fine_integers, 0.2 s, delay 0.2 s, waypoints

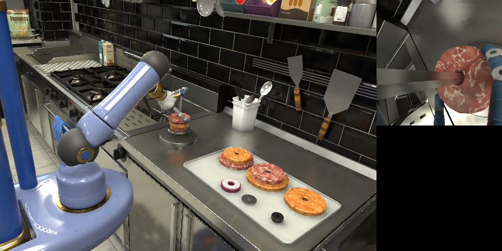R 658 300 138, 75 7 -66, -63 -20 -75, 142, tips 0 -112 126, 70 37 147, -45 26 147. Base. Camera -184 -760 673, 59 69 -41, 78 -63 6
65839,30027,13829,-19133,15034,-8000,14210,0,-11176,12604,6987,3712,14730,-4467,2586,14739,0,0,0

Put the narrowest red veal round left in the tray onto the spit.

65800,29986,13543,-18994,15185,-8030,12954,0,-11206,12560,4617,3025,15257,-2068,2345,14408,9,-6,-3
